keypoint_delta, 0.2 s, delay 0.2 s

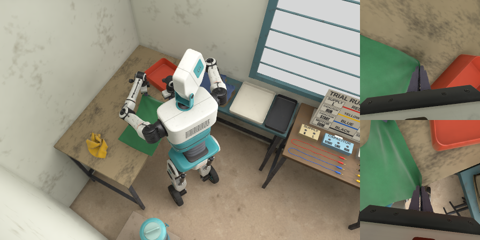R -132 1698 1172, -3 100 -6, 88 5 47, 5. L -338 1706 1281, -2 99 14, -12 -14 98, 3. Base. Camera 2596, -4 85 52, 100 4 0

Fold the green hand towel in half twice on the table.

R504454498519500498507499500 L506450485503493520495496530 B500500500
